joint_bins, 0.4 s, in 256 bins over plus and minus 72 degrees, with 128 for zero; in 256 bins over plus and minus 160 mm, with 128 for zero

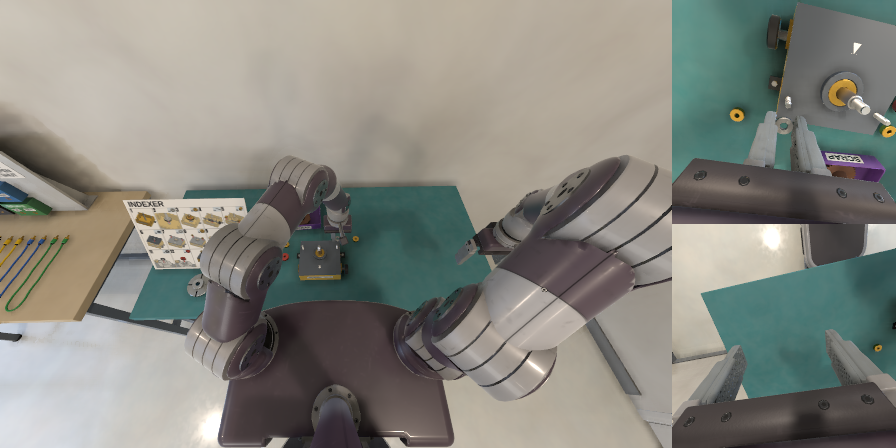R joints 45 -9 39 109 0 41 -45, 266 -393 305, 0 0 -100, 0 100 0, 94. L joints -27 41 32 79 0 28 29, 438 -8 119, 0 0 -100, -3 100 0, 21. Torso joints 870. Base. Head 0 57. Camera 11 -2 873, 54 0 -84, 0 -100 0

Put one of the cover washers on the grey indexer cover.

128 128 128 128 128 128 128 255 127 128 131 131 128 122 129 42 128 128 128 128 128 128
